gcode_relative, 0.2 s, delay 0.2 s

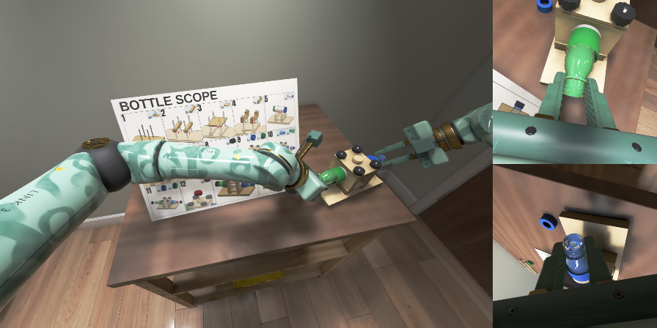R 611 -372 831, 20 61 -77, -78 -38 -50, 24. L 517 -168 833, 37 -66 -65, -88 -48 -1, 25. Base. Head 3 48. Camera 214 4 1222, 67 3 -74, 5 -100 0

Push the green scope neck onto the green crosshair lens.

T1 G91 G1 X0.0 Y0.3 Z0.0 A0.0 B0.0 C0.0 S20.5
T2 G91 G1 X1.9 Y-3.0 Z0.0 A0.0 B0.0 C0.0 S21.6
